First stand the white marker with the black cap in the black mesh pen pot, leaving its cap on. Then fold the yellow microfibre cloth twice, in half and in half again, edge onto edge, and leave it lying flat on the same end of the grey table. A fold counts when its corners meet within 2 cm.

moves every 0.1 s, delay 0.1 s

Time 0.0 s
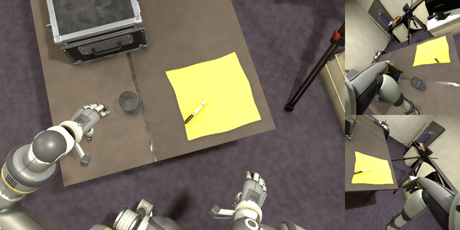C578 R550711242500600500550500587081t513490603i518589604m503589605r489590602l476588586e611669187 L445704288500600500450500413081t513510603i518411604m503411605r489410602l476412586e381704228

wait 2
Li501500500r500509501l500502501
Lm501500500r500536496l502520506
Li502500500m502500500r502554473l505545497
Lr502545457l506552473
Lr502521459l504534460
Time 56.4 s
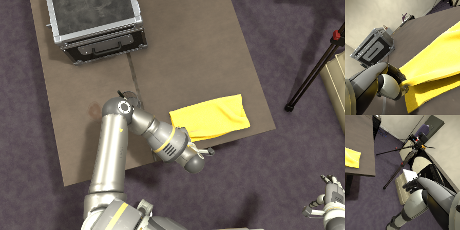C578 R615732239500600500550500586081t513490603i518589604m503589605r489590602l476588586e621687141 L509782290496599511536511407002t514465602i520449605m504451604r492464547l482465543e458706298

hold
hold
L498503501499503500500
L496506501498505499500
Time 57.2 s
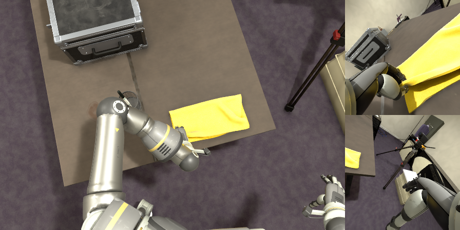C578 R615732239500600500550500586081t513490603i518589604m503589605r489590602l476588586e621687141 L507785291498600507529507404002t515465602i520449605m504451604r492464547l482465543e454706298

L497511498498504499500
L498511498498503499500i499509497
L499507499m500508497
L499503500500501500500i498510497
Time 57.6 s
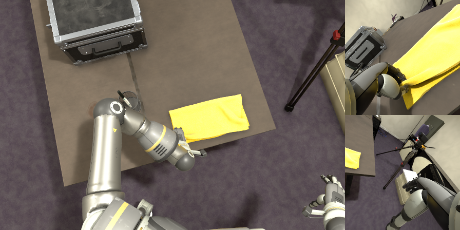C578 R615732239500600500550500586081t513490603i518589604m503589605r489590602l476588586e621687141 L506789290499600504523504403002t515465602i520449605m504451604r492464547l482465543e452707298

Lt500486494i498510497
hold
Lm500508496
hold
L501500497t500491496i499507497m500505497r500500501l500500501
L501500495t499500500i500503499m501500499r500502505l500501503e505499501
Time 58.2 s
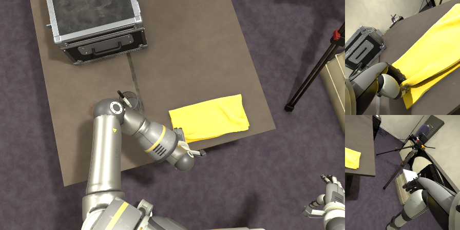C578 R615732239500600500550500586081t513490603i518589604m503589605r489590602l476588586e621687141 L506790290499600504523504403002t515465603i519449605m504452604r492464547l482465543e451708297

L501500494t498510502i500496500m501493501l501502506
L501499495t498508502i500499500m501496501r500501507l500501504
L501499494t498511501i500495500m500493501
L502499494t499504500i500499500m500498500l500500501
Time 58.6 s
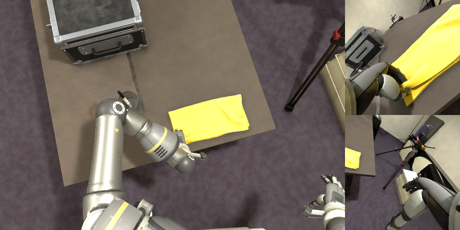C578 R615732239500600500550500586081t513490603i518589604m503589605r489590602l476588586e621687141 L506790287499600504523504403013t513473604i520447605m506447605r492466553l482467548e453708298

L502499495t500505500i500496500m500496500l501501502
L501496497t500506500i500494500m500495500
L500489497t500509500i500491500m500491500
L501481497t500509500i500491500m500491500
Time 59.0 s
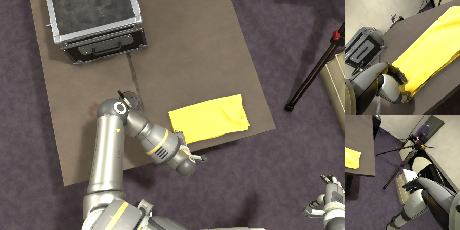C578 R615732239500600500550500586081t513490603i518589604m503589605r489590602l476588586e621687141 L507789286499600504523504403022t512478604i520443605m505443605r492466555l482468549e454708297

L501479497m500494500e499488503
L501482498
L500490499
hold
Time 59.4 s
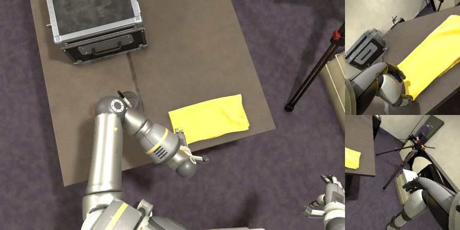C578 R615732239500600500550500586081t513490603i518589604m503589605r489590602l476588586e621687141 L507780284499600504523504403040t512487604i520435605m505434605r492466555l482468549e453704298

hold
hold
L513497503
L527495506
L539493509e530496500
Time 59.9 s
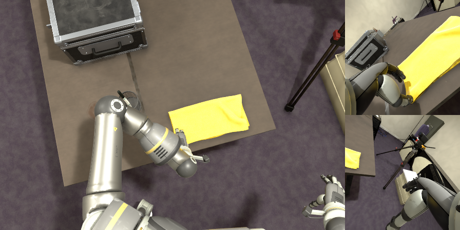C578 R615732239500600500550500586081t513490603i518589604m503589605r489590602l476588586e621687141 L509780285499600504523504403040t512487604i520435605m505434605r492466555l482468550e455704299

L544493511e535495499
L547492512e536496498
L548493511e536499496
L549494512e537499493
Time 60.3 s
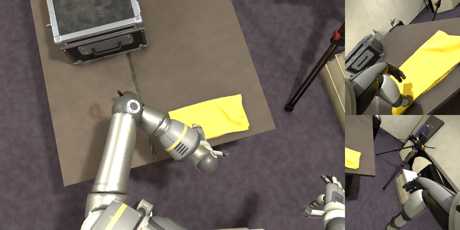C578 R615732239500600500550500586081t513490603i518589604m503589605r489590602l476588586e621687141 L524777289499600504523504403040t512487604i520435605m505434605r492466555l482468550e468703298

L548494511502500500500i500499500e538499491
L548495511503501501500e539500488
L548498511503501501500t500501500m500499500e539501485
L547498511503501500500e538502483
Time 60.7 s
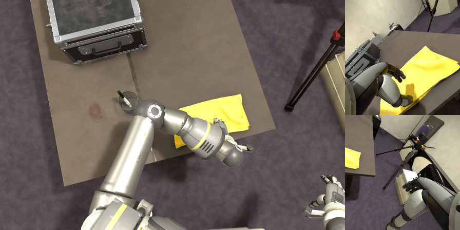C578 R615732239500600500550500586081t513490603i518589604m503589605r489590602l476588586e621687141 L548774294498600506523506403040t512487604i520434605m505434605r492466555l482468550e485702294

L544499510504501500500e536503482
L536500508e530503483
L525500506502500500500
L513499504
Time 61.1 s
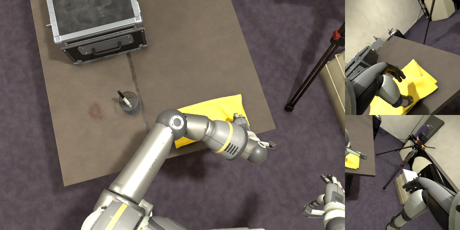C578 R615732239500600500550500586081t513490603i518589604m503589605r489590602l476588586e621687141 L566774299497599510522510403041t512488604i520434605m506433605r492466555l482468550e500703287

L504500501
hold
hold
L500508509498500499500t500498500i500501500m500502500
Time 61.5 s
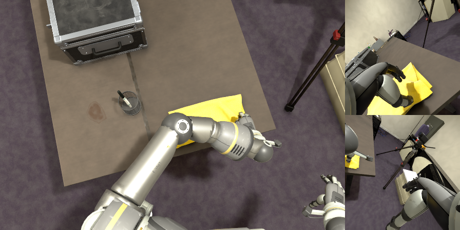C578 R615732239500600500550500586081t513490603i518589604m503589605r489590602l476588586e621687141 L569774299497599511522511403042t512488604i520434605m506433605r492466555l482468550e503704285

L500518517495500499500t500496500l500499500
L499525520494500499500t501490499i500504500m500504499r500500498l500499499
L500525518494500498500t500498500i500502500m500502500r500501500l500500501
L500521513t500497500i500502500m500502500l500500501
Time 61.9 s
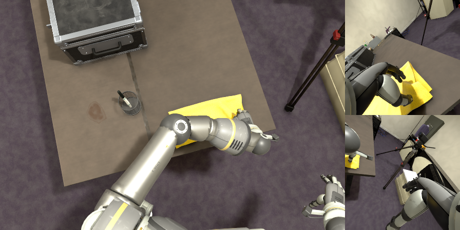C578 R615732239500600500550500586081t513490603i518589604m503589605r489590602l476588586e621687141 L569780305498600505522506403036t513484604i520435605m505436605r492466555l482467549e501707285

L500517508498500499500t500492499i500505500m500505500r500500499l500500499
L500515502t500501500i501500500m499500500r500500501l500500501e504506496
L500512501t500501500i500501500m500501500l500500501
L500507502t500502500i500502500m500502500r500500501l500500501
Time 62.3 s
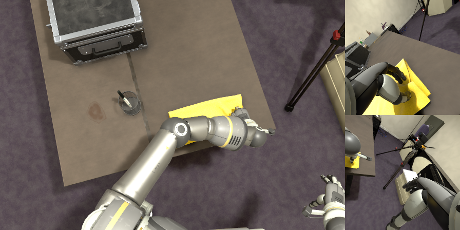C578 R615732239500600500550500586081t513490603i518589604m503589605r489590602l476588586e621687141 L569788309500600501522501402026t513478604i520439605m505440605r492466554l482467549e502712283

L499503504t500497500m500502500
L499501505t501489498i499505499m500505499r500500498l500500498
L498501505t501483496i499507499m500507498r500500497l501500498
L498500505t501484496i499507499m500507498
